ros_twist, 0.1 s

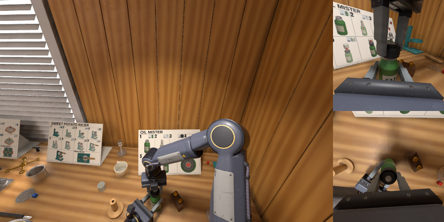R 422 -151 138, -1 0 -100, -32 -95 1, 44. L 424 -153 83, 43 -90 -11, -90 -44 1, 53. Base. Camera 56 -40 778, 80 -38 -46, -43 -90 0

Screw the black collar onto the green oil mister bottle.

right_twist: {linear: {x: 0.000, y: 0.000, z: 0.000}, angular: {x: 0.00, y: -0.01, z: -2.05}}
right_gripper: {position: 0.036}
left_twist: {linear: {x: 0.000, y: 0.000, z: 0.000}, angular: {x: 0.00, y: 0.00, z: 0.00}}
left_gripper: {position: 0.043}
cmd_vel: {linear: {x: 0.000, y: 0.000}, angular: {z: 0.00}}
